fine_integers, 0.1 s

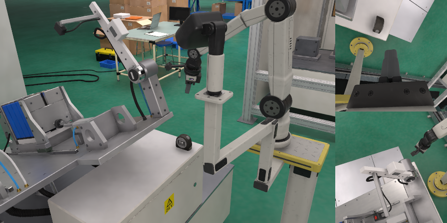R 487 -29 644, 29 -13 -95, 50 -82 27, 0. Camera -150 1005 1122, 53 -73 -43, -82 -57 -3
48713,-2929,64393,27876,8260,3601,0

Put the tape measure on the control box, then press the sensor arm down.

48845,-2540,68959,26634,10027,4434,15
